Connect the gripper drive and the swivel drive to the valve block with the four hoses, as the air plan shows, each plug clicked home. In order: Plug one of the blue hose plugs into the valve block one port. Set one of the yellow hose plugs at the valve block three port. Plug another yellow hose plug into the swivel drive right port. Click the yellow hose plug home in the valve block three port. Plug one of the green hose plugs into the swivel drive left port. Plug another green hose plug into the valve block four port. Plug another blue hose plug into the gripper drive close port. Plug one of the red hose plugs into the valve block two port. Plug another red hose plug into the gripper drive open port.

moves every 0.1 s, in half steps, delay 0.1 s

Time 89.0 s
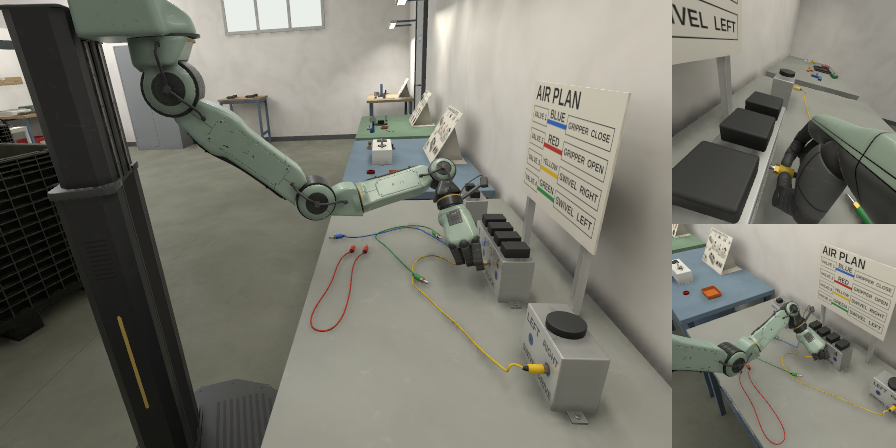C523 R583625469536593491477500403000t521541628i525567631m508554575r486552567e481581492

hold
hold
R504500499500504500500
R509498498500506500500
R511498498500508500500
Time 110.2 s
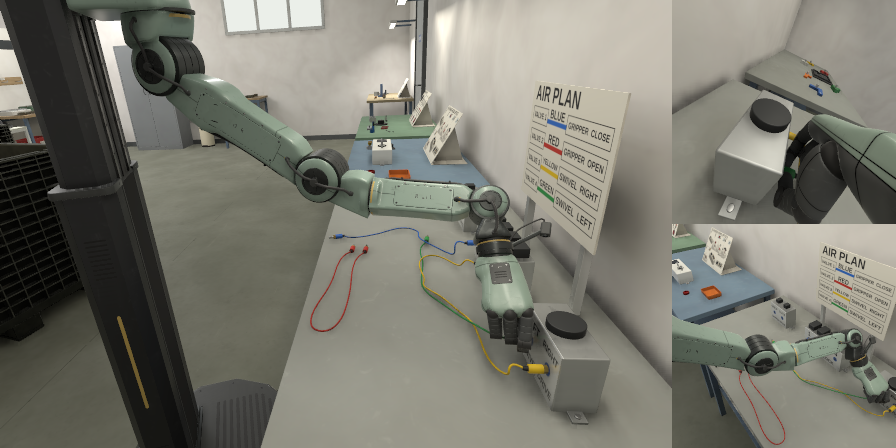C523 R576625396518598495474500404000t519542628i524568631m508554575r486552568e489557456

R517498498
R517498498
R513498499
hold
hold
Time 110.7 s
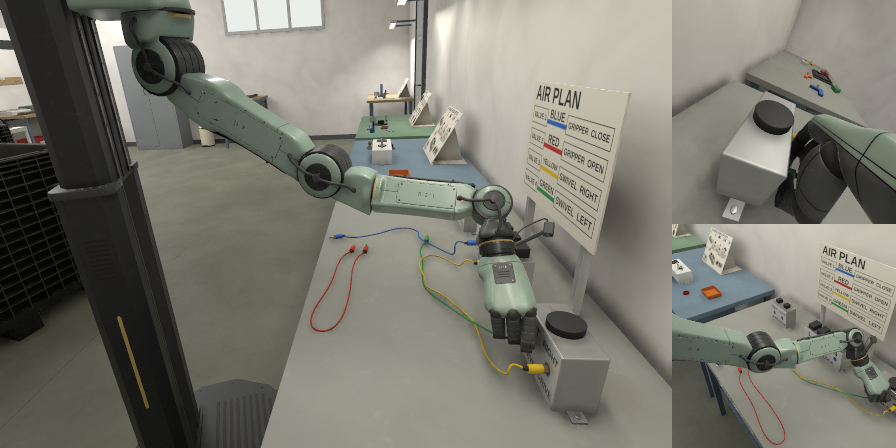C523 R577625396518598495473500404000t518542628i524568631m508554575r486552568e491555455

R507498499
R503498500
R499498501500496500500
R496500501500494500500
R496500501501496501500
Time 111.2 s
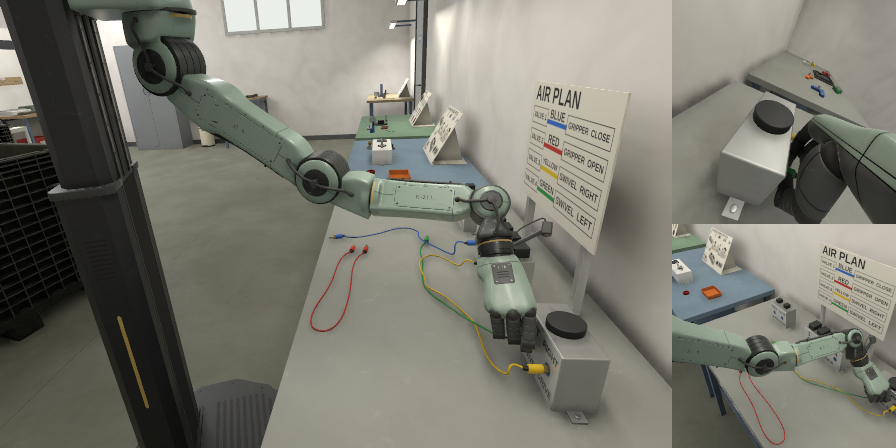C523 R577625396519598495476500403000t519542628i525568631m508554575r486552568e489558456

R496498501501498501500
hold
hold
hold
R500500500t503513493i503487492
R503500500t499500500i500499500
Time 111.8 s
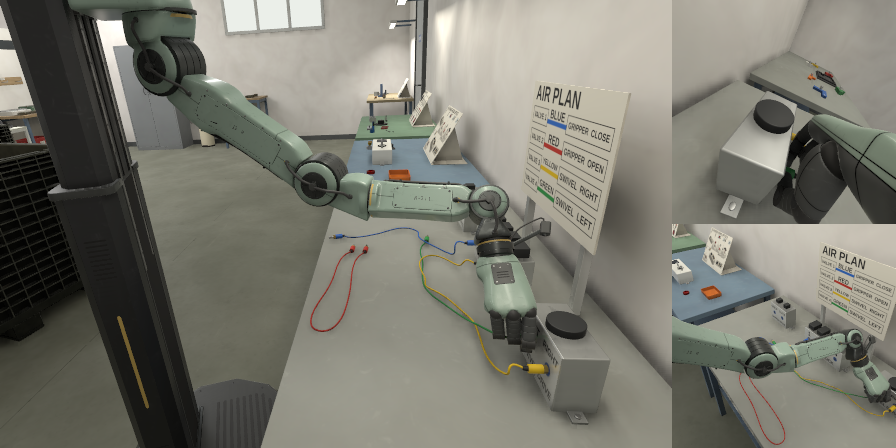C523 R577625396518598496477500403000t520542628i525568631m508554575r486552568e488559456

Rt500499500i499500500
Rt500499500i497501500
Ri499501499
Rt500499500
Rt501495500i499505500m500500501r500500501
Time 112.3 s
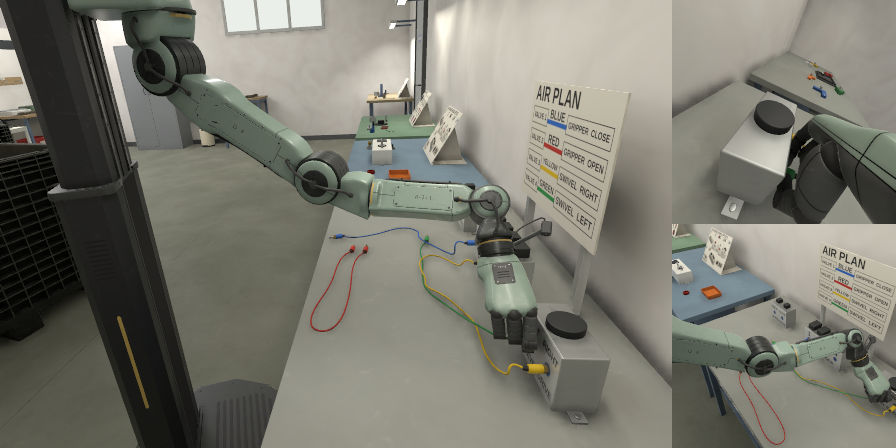C523 R577625396519598496477500403003t520540628i525570631m508554575r486552568e488558455

Rt501492500i498509499m500499506r500498505
Rt502495500i498509499m500499507r500497508
Rt501499501i499503500m500500507r500497508
Rt501502501m500500507r500499506
Rm500499506r500500504
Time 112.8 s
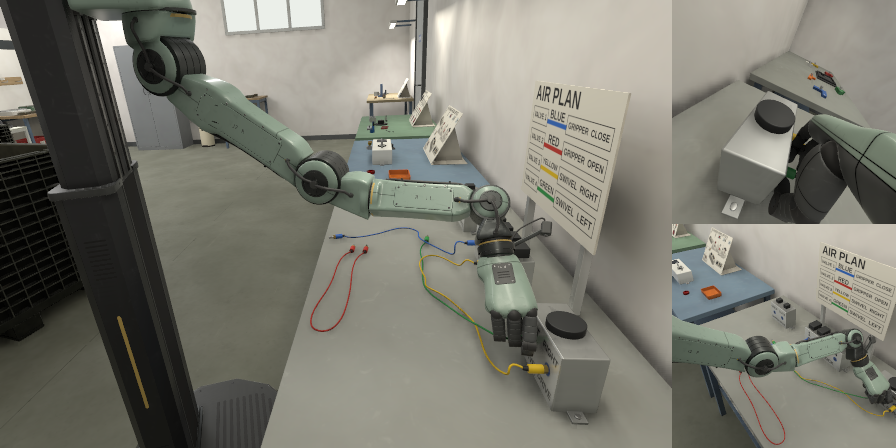C523 R577625396518598496477500403013t522534629i523579630m508553584r487548576e488558455

R500496500t501499500i500501500m499499504
R497484500m499500502
R493472501m500500501
R480470502500496500500
R470470503499490499500
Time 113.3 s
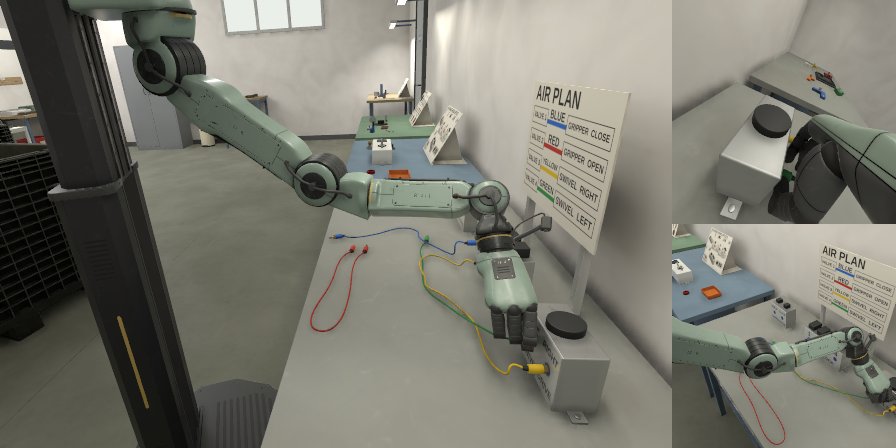C523 R577622396519598496477500403013t523534629i523579631m508552589r487549579e487560456

R463474506500486497500
R462480521501484499500
R461484535500480500500
R465488545499476499500
R476494572500472497500
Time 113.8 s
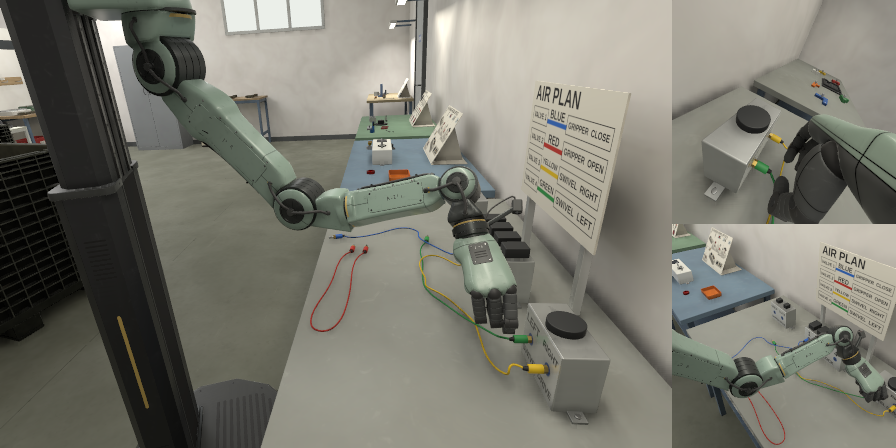C523 R566615402521598498493500400013t523534629i523579631m508552589r487549579e470578461

R489500601502468496500
R495502614500466497500
R496504616501466499500
R496504616503466497500
R496504616503466497500
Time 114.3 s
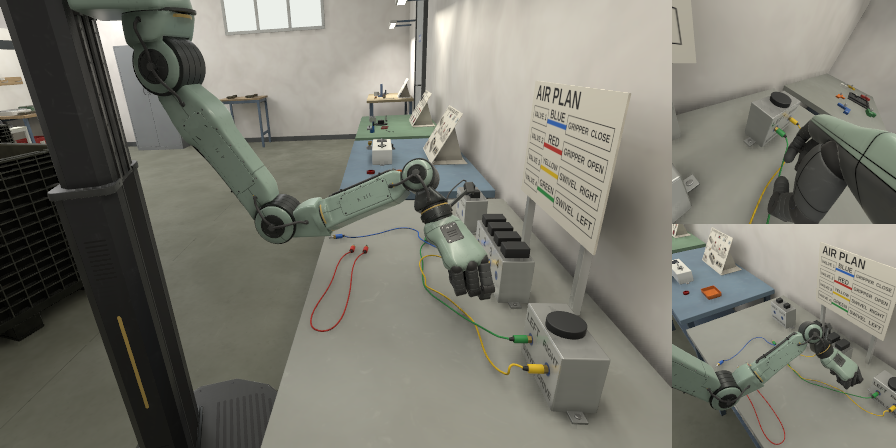C523 R564614427523597504520499402013t523534629i523579631m508552589r487549579e460587470

R498504615502466496500
R498504615504466496500
R496504616504468496500
R496504616503466497500
R496502616503466497500
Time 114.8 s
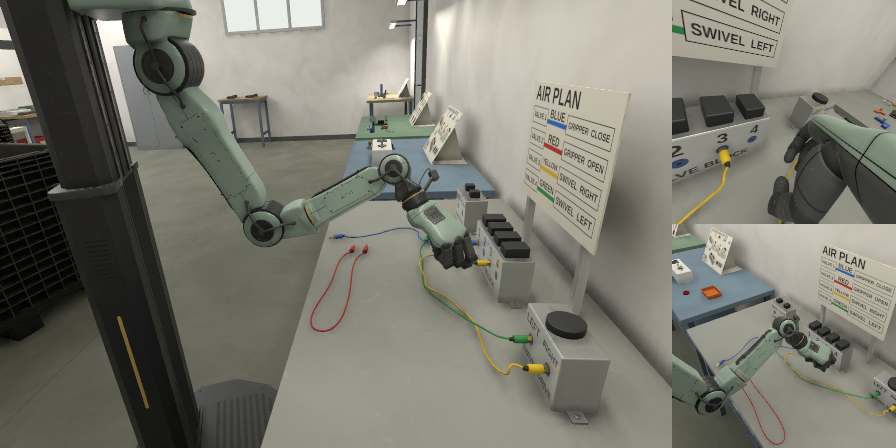C523 R563615459524596513550500413013t523534629i523579631m508552589r487549579e450592479

R498502615506466497500
R498504615506466497500
R495506614503466497500
R495508614503466497500
R496514613506466497500
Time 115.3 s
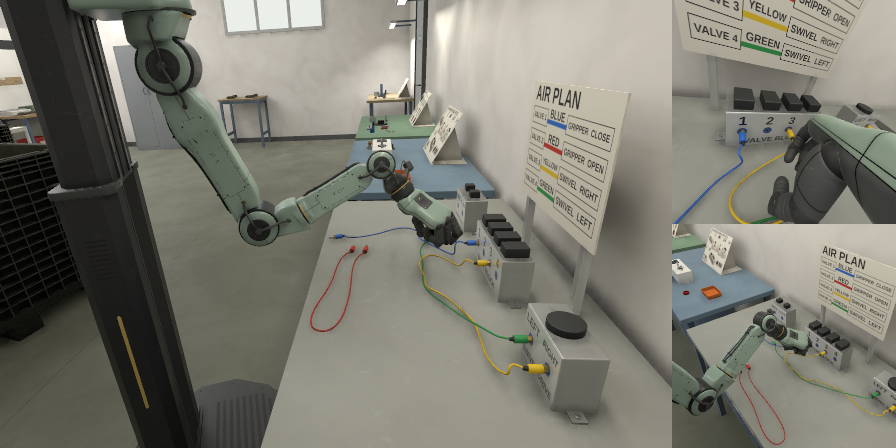C523 R561616495520595523577499436013t523534629i523579631m508552589r487549579e444594487

R497528605506466497500
R498540593504466499500
R500542572504472499500
R499536549504482499500
R499522525504490499500
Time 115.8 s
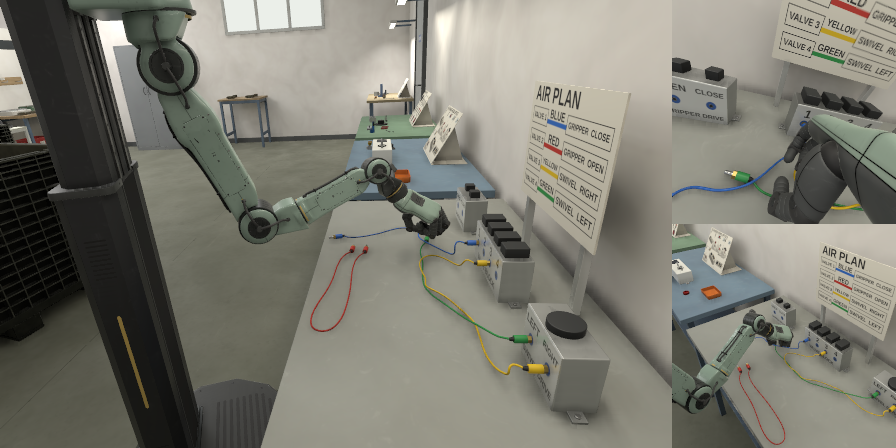C523 R560624518514594530591500459013t523534629i523579631m508552589r487549579e443595489

hold
hold
hold
hold
R505504512
